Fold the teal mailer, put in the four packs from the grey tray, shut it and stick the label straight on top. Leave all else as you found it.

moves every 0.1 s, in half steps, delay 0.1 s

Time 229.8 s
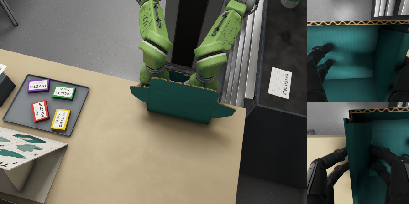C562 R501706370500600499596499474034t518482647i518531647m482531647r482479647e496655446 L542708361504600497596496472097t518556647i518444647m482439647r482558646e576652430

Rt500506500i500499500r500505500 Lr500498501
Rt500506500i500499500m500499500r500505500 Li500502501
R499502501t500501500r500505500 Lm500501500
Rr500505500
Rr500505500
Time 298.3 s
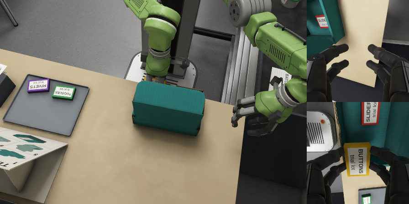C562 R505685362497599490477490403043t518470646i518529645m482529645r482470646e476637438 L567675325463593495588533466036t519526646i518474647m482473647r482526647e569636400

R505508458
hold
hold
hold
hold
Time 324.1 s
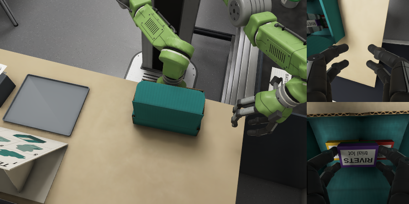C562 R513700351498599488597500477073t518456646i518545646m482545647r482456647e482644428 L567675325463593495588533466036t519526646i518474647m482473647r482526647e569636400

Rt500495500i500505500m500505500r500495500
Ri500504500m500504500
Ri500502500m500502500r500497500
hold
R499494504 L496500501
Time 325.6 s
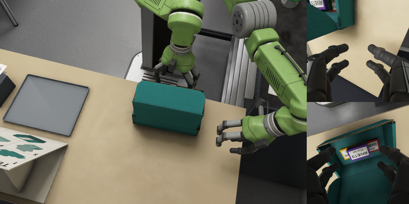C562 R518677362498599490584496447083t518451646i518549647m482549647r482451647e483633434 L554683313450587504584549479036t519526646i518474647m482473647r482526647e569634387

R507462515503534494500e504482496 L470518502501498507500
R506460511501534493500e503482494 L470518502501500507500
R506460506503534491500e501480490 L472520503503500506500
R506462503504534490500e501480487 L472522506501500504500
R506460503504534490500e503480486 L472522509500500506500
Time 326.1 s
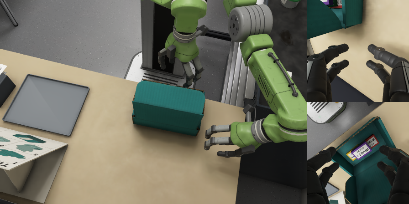C562 R520666365501600492562493422083t518451646i518549647m482549647r482451647e483628434 L546689313445583506582555482036t519526646i518474647m482473647r482526647e567636385

R504458501504534490500e500482489 L473520510501500507500
R504460499503534489500e500484486 L473516510
R504460496504534487500e498484487 L476514510501502501500
R503460494504534487500e497482486 L475514509504502501500
R503458494503532486500e497482486 L475514509
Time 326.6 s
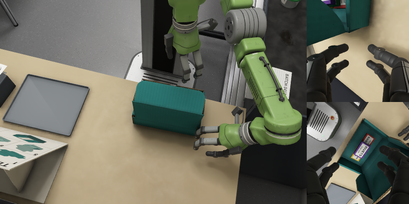C562 R522655364510599494533491406083t518451646i518549647m482549647r482451647e483623431 L539695315442581508579558482036t519526646i518474647m482473647r482526647e565640386

R503458494503532486500e498486487 L477512509503502500500
R504458493504534487500e498484484 L479508510503502500500
R503458486504534487500e500482480 L477506512503502500500
R500460475503532486500 L479508510503502500500
R493462456504530484500 L480510509504504499500
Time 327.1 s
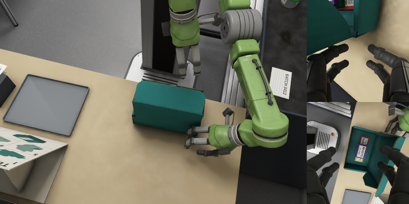C562 R523644360520598492501492400083t518451646i518549647m482549647r482451647e483618428 L533698317442581512579559482036t519526646i518474647m482473647r482526647e563640386

R488464438507528484500 L482508510504504499500
R484472422507522484500 L482506510504504499500
R484484414504518487500 L482508510506504500500
R482504418501512490500 L487506510507506499500
R482520427 L494504511508508497500
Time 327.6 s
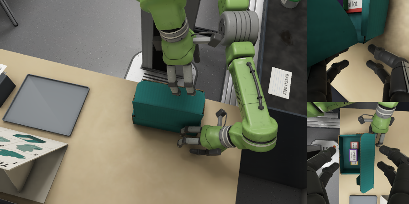C562 R521638340530595494478500402083t518451646i518549647m482549647r482451647e481609414 L528701319443580518579559482036t519526646i518474647m482473647r482526647e560640385

R484528434e495508448 L497500511511508497500
R487528442 L499500513511508497500
R493518465
L499496504
R499500504
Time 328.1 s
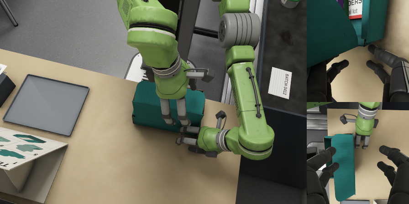C562 R518644325532595494477501403083t518451646i518549647m482549647r482451647e480608401 L528702321447580527579559482036t519526646i518474647m482473647r482526647e559637380

hold
hold
hold
Rt500507500i500494500m500495500r500505500
Rt500513500i500489500m500489500r500511500
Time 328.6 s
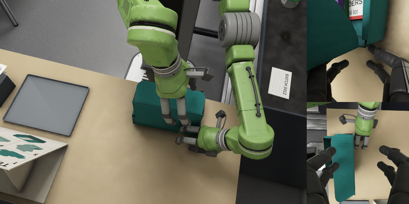C562 R518644325532595493477500403082t518451647i518549647m482549647r482451647e480608401 L528702321447580527579559482036t519526646i518474647m482473647r482526647e559637380

Ri500488500m500489500r500512500
Rt500509500i500488500m500488500r500512500
Rt500510500i500488500m500488500r500512500
Rt500504499i500495499m500494499r500506499
Rt500514497i500481495m500481495r500519495
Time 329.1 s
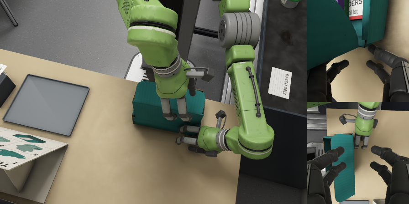C562 R518644325532595493477500403047t518469647i518532647m482532647r482468647e480609401 L528702321447580527579559482036t519526646i518474647m482473647r482526647e559637380

Rt500503500i500497500m500497500r500503500
Rt500509499i500488498m500487498r500512498
Rt500496501i500506502m500505502r500494502
R499502507
R502508510i500507502 L500498506
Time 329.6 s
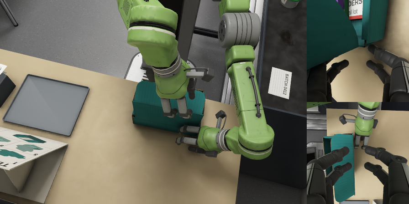C562 R518644325532595493477500403032t518475646i518523645m482523646r482477646e480608401 L528702321447580527579559482036t519526646i518474647m482473647r482526647e559637380

R502512513t500498501 L501498507
R503512514 L503498506
R502514516
R503516517 L501496504
R503518525
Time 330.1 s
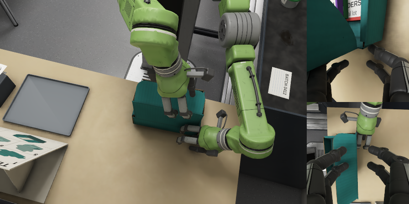C562 R519648328532595492477500403040t518472647i518528647m482527646r482472646e480612403 L529702322446580527579559482036t519526646i518474647m482473647r482526647e559638381

R507520541
R510522552497500500500
R510522555493500501500
R510524552489500503500
R510528549486500503500r500498501
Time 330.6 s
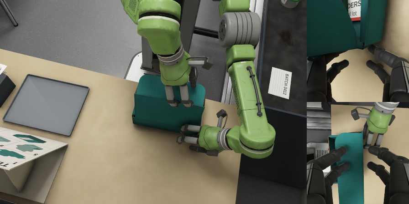C562 R521654339531594488477495403040t518472647i518528647m482527646r482474646e480622413 L529701322446580527579559482036t519526646i518474647m482473647r482526647e559637381

R509532548484500504500r500497501
R509534545483500506500r500496501
R507530535487498504500r500496501
R502522518496498501500m500502501
Rm500503502
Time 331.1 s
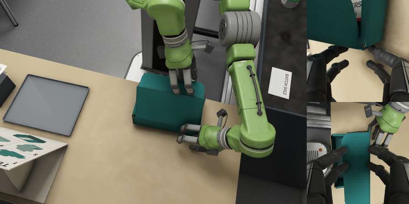C562 R524659349528593474478480405040t518472647i518528647m482525645r482471647e480635429 L529701322446580527579559482036t519526646i518474646m482473647r482526647e560637381

Rm500504502
Rm500505503
R496506493507500499500m500507503r500501500e501502479 Le500498500
R493498482516500496500m500508503
R490492468525500494500m500508503r500501500
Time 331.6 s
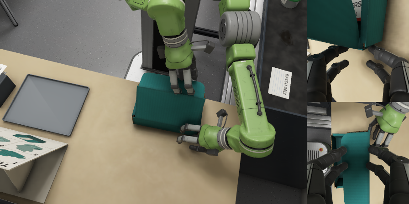C562 R524659349528593476478482404040t518472647i518528647m482524645r482470647e480636428 L529701322446580527579559482036t519526646i518474646m482473647r482526647e559637380

R490490462531500494500m500508503r500501500
R488488461531500491500m500509503
R487486459530500493500r500501500
R488480461523500494500m500509503
R488474463m500508502
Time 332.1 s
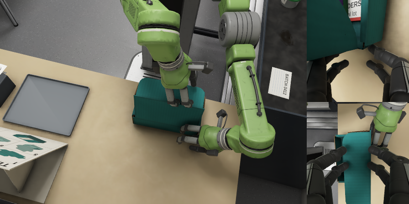C562 R521655338533595501478509403040t518472647i518528647m482530648r482472647e480619411 L529701322447580527579559482036t519526646i518474646m482473647r482526647e559637381

R488468466499500499500m500498499
R488468469493500499500m500494498
R491474477492502500500
Rm500497499
hold
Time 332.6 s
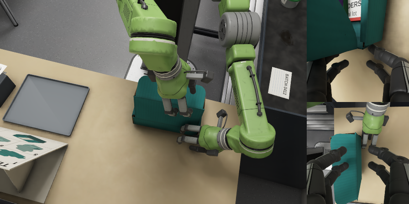C562 R519648330533594500477509403040t518472647i518528647m482529647r482472647e480609402 L529701322447580527579559482036t519526646i518474646m482473647r482526647e559637381

R500498503500500500500
hold
hold
R500514517497500500500 Le500488494
R503530531
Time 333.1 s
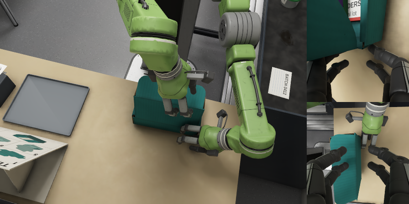C562 R519648330533594500477508403040t518472647i518528647m482528647r482472647e480609402 L529702322446580527579559482036t519526646i518474646m482473647r482526647e559637381

R505538535501500499500
R505540530506500500500
R503540525507500499500
R504538524
R505530532492500503500
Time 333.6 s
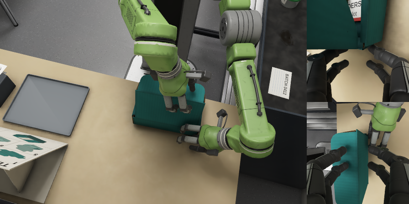C562 R521659337534594503477511403040t518472647i518528647m482528647r482472647e480617408 L529701322446580527579559482036t519526646i518474646m482473647r482526647e559636380

R509522545477500506500
R510522552470500507500
R509526551466500506500
R507530544465498507500
R506528537468498507500
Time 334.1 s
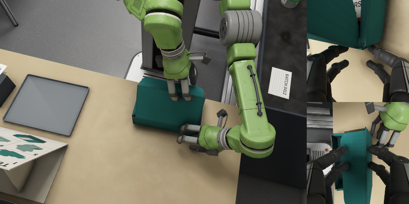C562 R524665348529593480477486404040t518472647i518528647m482529647r482472647e480633425 L529701322446580527579559482036t519526646i518474646m482473647r482526647e560636380

R502518521480500506500
Rm500499500
hold
R499504501500500500500m500498500
hold
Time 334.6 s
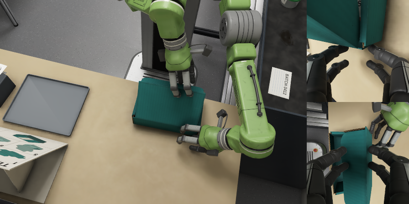C562 R524668351526591469478474406040t518472647i518528647m482529647r482472647e479642435 L529701322446580527579559482036t519526646i518474646m482473647r482526647e559636380

R497502503
R499508507494500500500
R502520518483500503500m500498499
R504530527473500507500r500501500
R505534530470500507500
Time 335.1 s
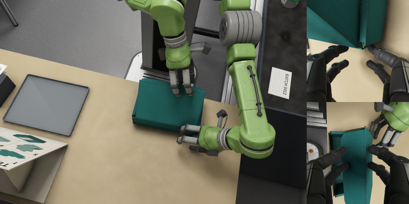C562 R525670354525589461478466408040t518472647i518528647m482528646r482472647e478645439 L529702322446580527579559482036t519526646i518474646m482473647r482526647e559636380

R505536530469500506500
R503538528469500506500
R502540524470500507500m500498500
R500538520473500507500
R502534516476500504500
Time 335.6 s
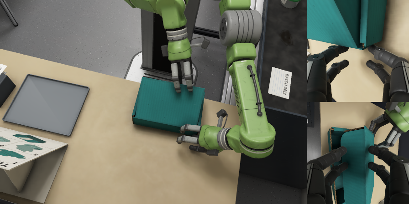C562 R526679360519576439481441421040t518472647i518528647m482528646r482471647e473658456 L529701322446580527579559482036t519526646i518474646m482473647r482526647e559636380

R503530514482500504500r500502499
R503524511487500504500
R500514506493498501500m500498500r500503499
hold
R500500500r500504500
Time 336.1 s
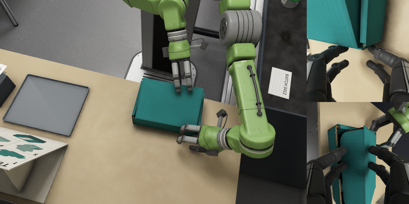C562 R526684362517569430483432429040t518472647i518528647m482529646r482470646e469663464 L529701322447580527579559482036t519526646i518474646m482473647r482526647e559636380

Rm500497500
R500500500504500499500r500505500
R500502500518500496500
R500504500530500493500m500497500 Li500499501
R500506500535500493500r500505499
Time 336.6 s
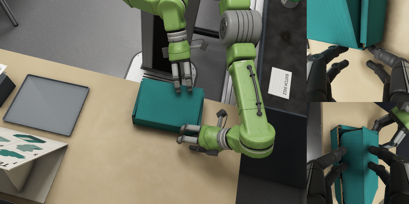C562 R526685362519575436482439423040t518472647i518528647m482528647r482471647e470662462 L529701322447580527579559482036t519526646i518474646m482473647r482526647e559636380

R500504500535500493500
R499506501535498493500r500500499
R499506501535498493500r500497500
R497504500537500491500
R499504499535500493500r500498501 Li500500499
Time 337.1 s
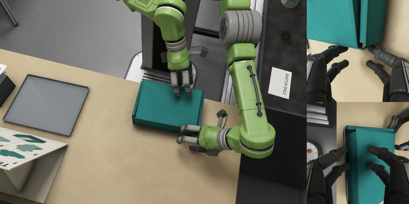C562 R527687363525590463479468408040t518472647i518528647m482528647r482474646e474655451 L529701322447580527579559482037t519526646i518474647m482473647r482526647e559636380

R497506497535500493500m500498500
R499508496534500491500
R499510496534500491500m500499500
R497510497530500493500
R496508499516500496500
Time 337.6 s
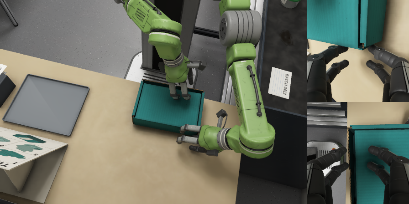C562 R527689362532595493478501402040t518472647i518528647m482527647r482472647e477647437 L529702322447580527579559482037t519526646i518474646m482473647r482526647e559636380

R499506501
R499506504m500501500
R499508504
R497508503
Rm500501501
Li500500501
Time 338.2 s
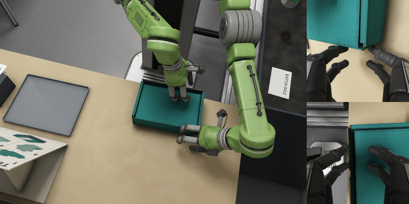C562 R527690362533594497478504403040t518472647i518528647m482526645r482472647e477645434 L529701322447580527579559482036t519526646i518474646m482473647r482526647e559636380

Rm500503502
R497502506 L500496500499498501500
R497488506m500504502 L504490490494494503500e506512506
R492470503 L510482484490490504500e509518511
R482446502497502503500m500501500 L518476484489492506500e514512511
R460442503494502509500m500499499 L528474488492494509500
